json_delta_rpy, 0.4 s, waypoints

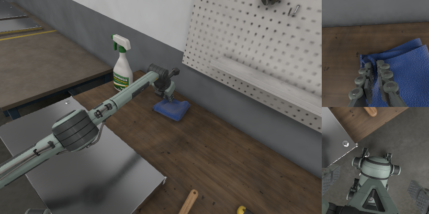R 403 57 243, 0 0 -100, 0 -100 0, 116. L 644 743 34, 31 47 -83, 83 -55 0, 8. Camera 519 39 577, 10 76 -64, 99 -4 11

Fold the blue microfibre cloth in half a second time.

{"right": {"position": {"x": 0.2, "y": 0.1, "z": -0.1}}, "left": {"position": {"x": 4.3, "y": -2.0, "z": 1.3}, "rotation": {"roll": -0.1, "pitch": 0.0, "yaw": -0.1}, "grip": 0.04}}
